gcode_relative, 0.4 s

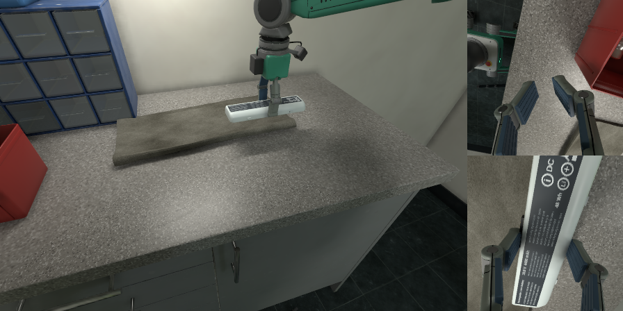R 573 -307 255, -1 0 -100, -100 9 1, 53. L 438 242 319, 0 0 -100, 90 43 0, 21. Base. Head -22 41. Camera 122 -33 542, 70 -28 -66, -37 -93 0

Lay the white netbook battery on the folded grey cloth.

T1 G91 G1 X62.9 Y62.5 Z-9.9 A0.1 B0.1 C2.7 S43.6
T2 G91 G1 X0.1 Y0.9 Z-0.2
